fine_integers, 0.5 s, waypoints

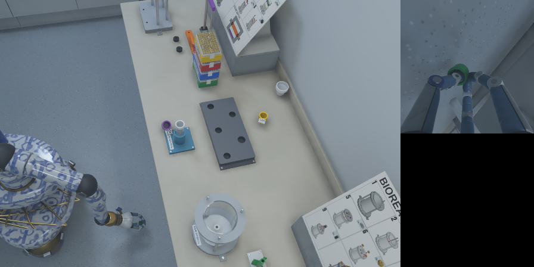R 578 -40 78, 72 16 -67, 65 14 74, 3, tips 0 -11 146, 7 5 146, -8 5 145. Base. Camera 800 -630 2013, 2 52 -85, 100 6 6
57752,-3961,7751,15562,19347,8629,308,0,-1137,14574,690,455,14570,-775,453,14489,0,0,0

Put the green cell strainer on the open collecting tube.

57323,-3722,9950,15330,20028,7829,0,0,-438,14274,206,-90,14207,-375,52,14288,0,-1,0
